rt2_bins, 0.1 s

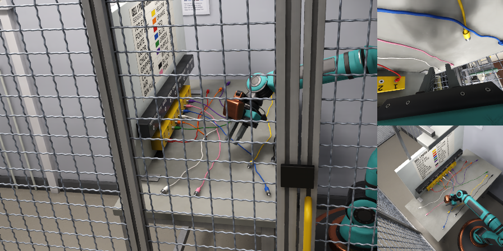R 489 243 83, 16 72 -68, -98 21 -1, 27. Camera -253 1452 901, 54 -70 -47, -82 -57 -9

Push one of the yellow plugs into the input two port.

0 117 129 123 128 128 143 192
